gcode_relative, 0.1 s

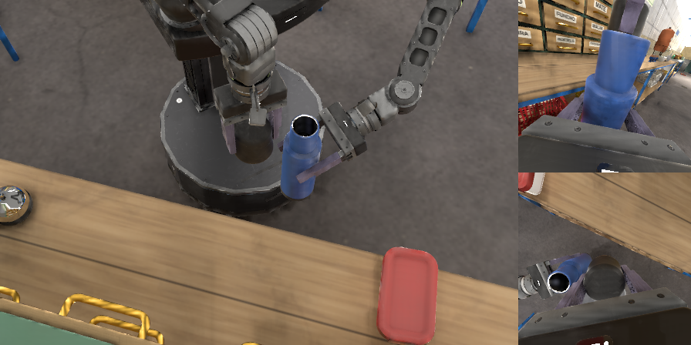R 515 -234 168, 3 -1 -100, -13 -99 0, 72. L 529 -148 29, -5 -95 -29, -100 6 0, 73. Camera 984 -482 1024, -41 23 -88, 49 87 -1

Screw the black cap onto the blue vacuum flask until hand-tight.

T1 G91 G1 X-0.3 Y20.4 Z-0.4 A0.1 B-0.9 C4.3 S68.6
T2 G91 G1 X-3.3 Y2.8 Z-7.3 A0.0 B0.0 C0.0 S69.8
